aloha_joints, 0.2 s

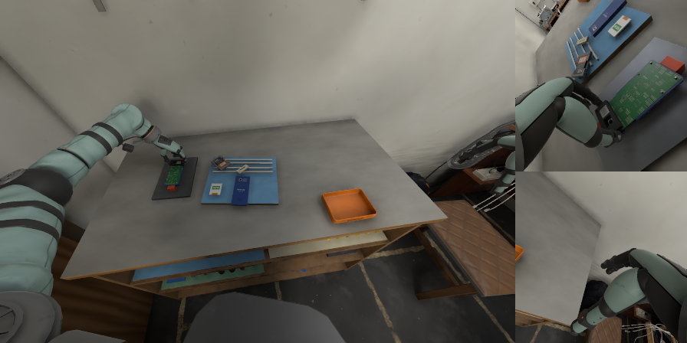R joints 56 113 -47 114 -102 58 -167, 460 -428 218, 0 0 -100, 100 0 0, 81, tips 13 -10 103, 18 89 104, 3 90 105. L joints 59 63 -45 56 136 -96 -49, 558 400 39, -3 11 -99, -23 97 11, 27, tips 13 -12 104, 13 -66 105, 6 -37 56. Torso joints 237. Base. Head 8 41. Camera 145 12 509, 65 11 -75, 15 -99 -2
[1.028, 1.100, -0.780, 0.981, 2.374, -1.667, -0.854, 0.33, 0.013, -0.012, 0.104, 0.013, -0.066, 0.105, 0.006, -0.037, 0.056, 0.981, 1.976, -0.825, 1.998, -1.782, 1.009, -2.916, 1.00, 0.013, -0.010, 0.103, 0.018, 0.089, 0.104, 0.003, 0.090, 0.105, 0.237, 0.000, 0.000, 0.000, 0.148, 0.718]

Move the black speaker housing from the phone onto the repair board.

[1.032, 1.104, -0.775, 0.981, 2.387, -1.678, -0.849, 0.15, 0.015, -0.039, 0.098, 0.016, -0.040, 0.098, 0.006, -0.037, 0.054, 0.981, 1.977, -0.825, 1.999, -1.782, 1.009, -2.915, 1.00, 0.013, -0.010, 0.103, 0.018, 0.089, 0.104, 0.003, 0.090, 0.105, 0.237, 0.000, 0.000, 0.000, 0.147, 0.718]
